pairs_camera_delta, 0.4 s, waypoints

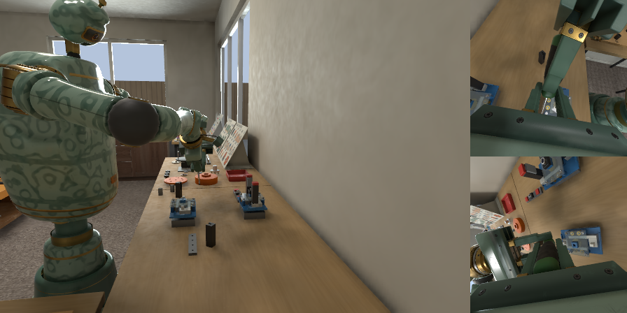R -127 26 987, 5 60 80, 8 79 -60, 29. L -131 41 1008, 8 83 -55, -99 2 -11, 26. Base. Camera 1216, 1 -98 -20

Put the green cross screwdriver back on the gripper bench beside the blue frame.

R: position x=-1 y=+0 z=+0 rotation rx=+0.0 ry=-0.4 rz=+0.1 grip=+23 | L: position x=+1 y=-1 z=+0 grip=-10 | base forward=+0 left=+0 turn_left=+0.0
